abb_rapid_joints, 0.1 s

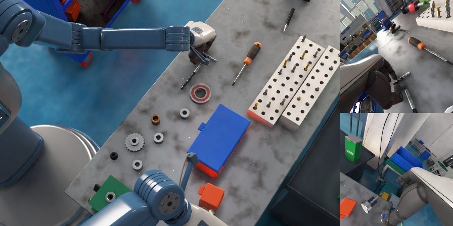R joints 100 9 -98 85 -117 76 -98, 805 142 303, 0 0 -100, 100 0 0, 136, tips 21 -15 175, 30 148 177, 6 149 178, -18 150 173, -40 147 146. L joints -15 23 35 117 -6 -98 60, 395 728 -3, -1 0 -100, -1 -100 0, 7, tips 25 -46 154, 25 -87 156, 9 -62 105, -14 -57 94, -30 -55 85. Torso joints 380. Camera 822 10 1370, -26 30 -92, 81 59 -3
T_ROB_R: MoveAbsJ [99.6,8.6,-98.4,85.1,-116.8,76.3,-98.2], vmax, fine, tool0;
T_ROB_R: g_MoveTo 136.3;
T_ROB_R: Set_thumb [21.2,-15.4,175.3];
T_ROB_R: Set_index [29.9,148.4,177.0];
T_ROB_R: Set_middle [5.6,149.1,178.0];
T_ROB_R: Set_ring [-17.8,149.7,172.7];
T_ROB_R: Set_little [-39.9,147.0,145.9];
T_ROB_L: MoveAbsJ [-14.8,22.6,34.8,116.6,-5.6,-97.9,60.5], vmax, fine, tool0;
T_ROB_L: g_MoveTo 6.8;
T_ROB_L: Set_thumb [24.5,-46.5,154.5];
T_ROB_L: Set_index [25.3,-87.0,155.8];
T_ROB_L: Set_middle [9.2,-62.2,105.4];
T_ROB_L: Set_ring [-14.3,-56.9,93.7];
T_ROB_L: Set_little [-30.1,-55.0,85.2];
Set_torso [380.1];

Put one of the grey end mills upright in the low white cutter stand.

T_ROB_L: MoveAbsJ [-14.7,22.6,34.7,116.5,-5.6,-97.9,60.5], vmax, fine, tool0;
T_ROB_L: g_MoveTo 0.6;
T_ROB_L: Set_thumb [24.5,-50.8,154.5];
T_ROB_L: Set_index [25.3,-83.1,156.7];
T_ROB_L: Set_middle [9.0,-62.3,104.6];
T_ROB_L: Set_ring [-14.4,-56.8,93.7];
T_ROB_L: Set_little [-29.6,-55.0,85.2];
